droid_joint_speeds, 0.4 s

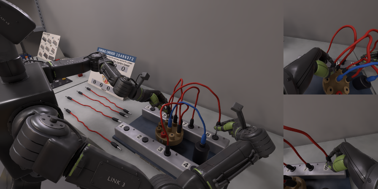R joints 50 41 -17 59 88 -70 7, 628 -321 137, 0 77 -64, 100 0 0, 3, tips 17 35 124, 18 61 126, 7 45 63, -10 43 56, -22 42 51. L joints 89 8 -94 105 31 -81 152, 507 -134 168, 34 -65 -68, -86 -50 4, 4, tips 18 -33 124, 20 -59 126, 7 -46 63, -10 -43 56, -22 -41 51. Torso joints 428. Base. Camera 77 -581 602, 48 72 -50, 82 -57 -2

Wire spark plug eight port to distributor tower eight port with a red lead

[-0.01, 0.00, 0.00, 0.00, 0.00, 0.01, -0.01, 1.00, 0.000, 0.000, 0.000, 0.000, 0.000, 0.000, 0.000, 0.000, 0.000, 0.000, 0.000, 0.000, 0.000, 0.000, 0.000, -0.06, 0.06, 0.06, 0.00, 0.05, 0.09, 0.03, 1.00, 0.000, 0.000, 0.000, 0.000, 0.000, 0.000, 0.000, 0.000, 0.000, 0.000, 0.000, 0.000, 0.000, 0.000, 0.000, 0.000, 0.000, 0.000, 0.000]
